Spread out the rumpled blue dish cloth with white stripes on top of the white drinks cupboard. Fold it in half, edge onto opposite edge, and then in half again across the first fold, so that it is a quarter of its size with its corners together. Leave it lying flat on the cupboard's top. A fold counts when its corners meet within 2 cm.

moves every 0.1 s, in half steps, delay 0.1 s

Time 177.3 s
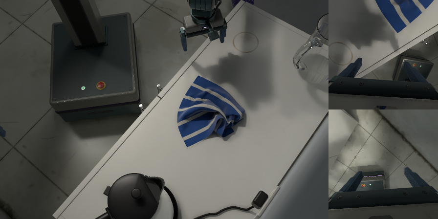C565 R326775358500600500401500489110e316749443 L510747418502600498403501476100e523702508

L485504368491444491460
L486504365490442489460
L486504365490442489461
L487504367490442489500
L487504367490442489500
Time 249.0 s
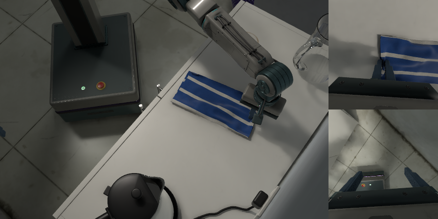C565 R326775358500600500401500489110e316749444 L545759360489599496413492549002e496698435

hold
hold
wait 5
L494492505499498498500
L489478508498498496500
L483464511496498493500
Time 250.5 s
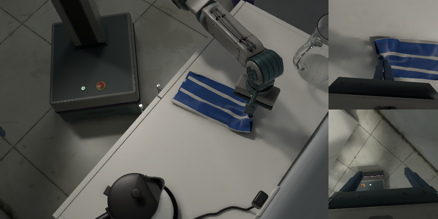C565 R326775358500600500401500489110e316749444 L541749363496600493412500548002e497709444

hold
hold
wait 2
L486476507
L473456514
L461436520499500498500
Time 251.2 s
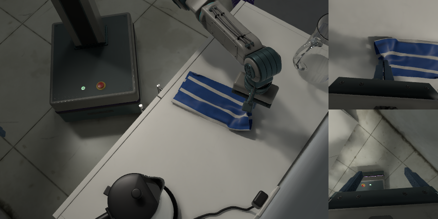C565 R326775358500600500401500489110e316749444 L540748363496600492412500548002e498709445

L453430527499500498500
L444432531495500494500
L437442535489498488500
L432454538486498482500
L426466541484498479500
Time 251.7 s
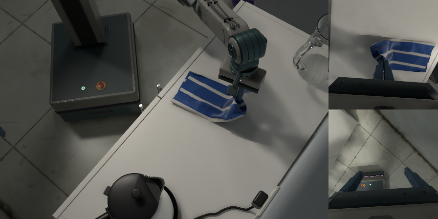C565 R326775358500600500401500489110e316749444 L530735368500599489412505547002e500714452

L426476543482498473500
L425488542478496471500
L428500540476494467500
L432510538475494466500
L437520535476494467500
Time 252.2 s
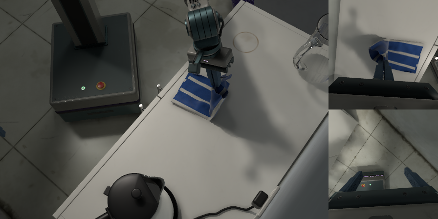C565 R326775358500600500401500489110e316749443 L515731376519595476414529543002e499725467

L441524533478496471500
L446532530481496476500
L453536527484496479500
L460536523487496484500
L467532519490498489500
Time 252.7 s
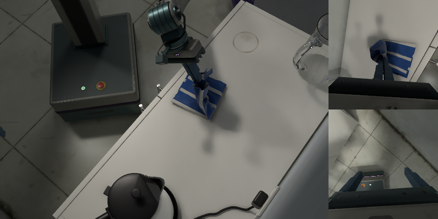C565 R326775358500600500401500489110e316749443 L503737383539584463421552534002e490738480

L480520513
L490510507
L496500502499500498500
L498498501
hold
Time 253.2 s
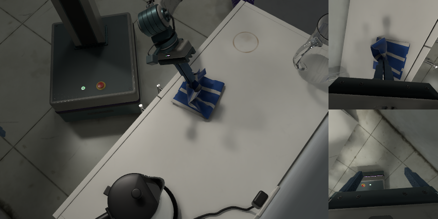C565 R326775358500600500401500489110e316749443 L499742385543581460423556531002e484743485

hold
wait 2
L494508505496498493500
L489518508494498488500
L484528513491496482500
L484528513490496480500
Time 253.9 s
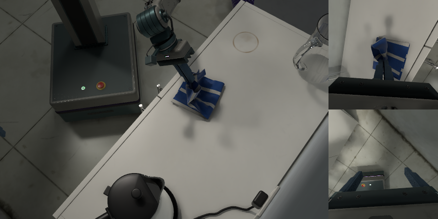C565 R326775358500600500401500489110e316749443 L499743385546579459425559529002e481745486

L486528512490496480500
L487528509491496482500
L489528508492496484500
L489526506493498486500
L489526506494498488500
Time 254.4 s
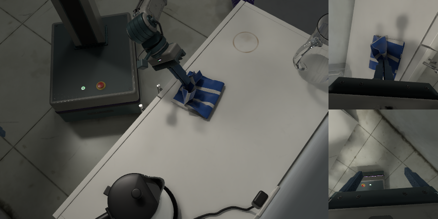C565 R326775358500600500401500489110e316749443 L496750387557569455433570523002e469752493

L492522506494498488500
L494516505
hold
hold
hold
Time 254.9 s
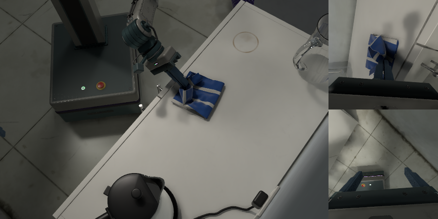C565 R325775358500600500401500489110e316749443 L494755388562563454438576519002e461755497

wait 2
L499492503498500501516
L499490503
L499490503
L496492502500500500500
L488492506504502507500
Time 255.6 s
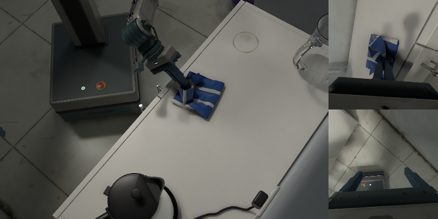C565 R326775358500600500401500489110e316749443 L494754388562563453437575519015e462755497

L477488512509504513500
L473484517513504520500
L473478517516506526500
L480468510519506535500
L491458505521508541500
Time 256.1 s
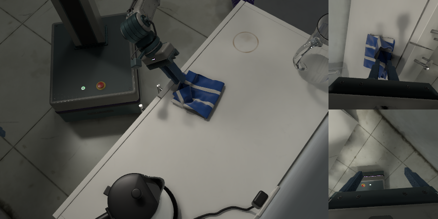C565 R325775358500600500401500489110e316749443 L490752390554572456431568525018e465754495

L499454503521508541500
L501458502519508535500
L501470502512504523500
L499484503506502512500
hold
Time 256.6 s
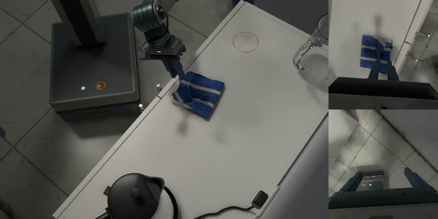C565 R326775358500600500401500489110e316749443 L490744391531588465418544536018e483744486

hold
hold
hold
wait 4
L494510501495500498508
L491524500488500499500
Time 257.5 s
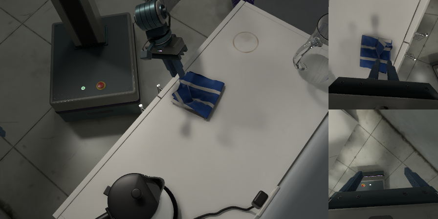C565 R326775358500600500401500489110e316749443 L490744391529589466417542537018e485743486

L488534502484498499500
L488530502484498499500
L490520503
hold
hold
